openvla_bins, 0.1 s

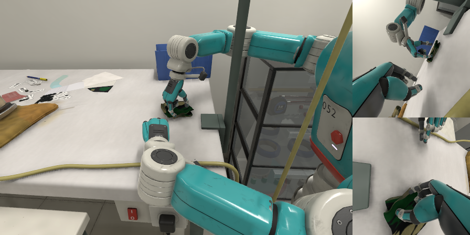R 12 -22 523, 35 66 67, -74 63 -22, 22, tips 10 9 82, 10 53 83, 4 28 49, -6 26 44, -14 25 40. L -41 40 408, -23 26 94, -4 96 -28, 3, tips 10 -22 82, 10 -40 83, 4 -29 49, -6 -27 44, -14 -26 39. Camera 1058, -3 -85 -52

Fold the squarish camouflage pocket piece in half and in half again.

128 129 128 128 128 127 88 128 128 128 128 128 128 128 128 128 128 128 128 128 128 128 128 128 128 128 128 128 11 128 128 128 128 128 128 128 128 128 128 128 128 128 128 128
